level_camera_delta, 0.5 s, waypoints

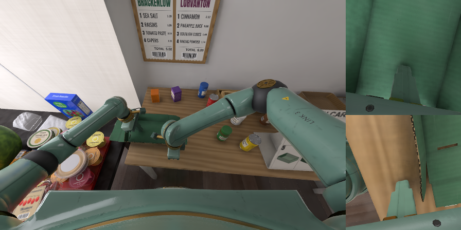R 6 566 183, 0 100 0, 6 0 100, 0. L -182 573 312, 28 96 -1, -6 0 -100, 0. Base. Head 0 54. Camera 589, 0 81 58, 100 0 0

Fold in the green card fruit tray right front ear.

R504500550500500500501 L500507500500500500500 B500500500
